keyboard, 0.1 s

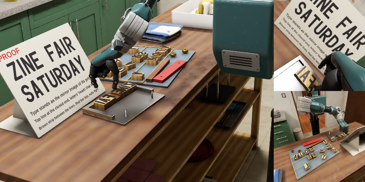R -131 589 1353, 0 100 0, -96 0 28, 30, tips 15 16 125, 15 78 126, 6 43 74, -10 41 66, -21 39 59. Base. Camera 664, -2 41 91, 100 5 0

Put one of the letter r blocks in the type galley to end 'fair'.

> d3 r1 w8 q4 x1
